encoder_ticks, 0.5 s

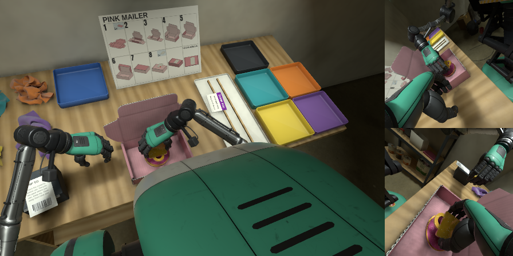R joints 37 26 -43 104 68 -81 -43, 410 -7 857, 0 0 -100, -5 100 0, 61, tips 15 10 124, 21 87 125, 4 86 126, -12 86 121, -27 82 109. L joints 23 44 -11 115 83 -95 -52, 399 195 927, 1 0 -100, -3 100 0, 41, tips 15 -19 124, 21 -75 125, 4 -75 125, -13 -76 122, -27 -78 109. Torso joints 272. Base. Camera 39 103 1654, 45 -29 -84, -35 -93 13
2472,2346,1559,3227,2818,1125,1555,61,15,10,124,21,87,125,4,86,126,-12,86,121,-27,82,109,2309,2547,1920,3352,2995,972,1455,41,15,-19,124,21,-75,125,4,-75,125,-13,-76,122,-27,-78,109,272,0,0,2048

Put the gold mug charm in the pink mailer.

2461,2344,1553,3213,2810,1144,1539,46,15,28,122,21,76,125,4,81,125,-12,83,121,-27,82,109,2308,2547,1920,3352,2995,972,1455,42,15,-19,124,21,-76,125,4,-75,125,-13,-76,122,-27,-78,109,272,0,0,2048
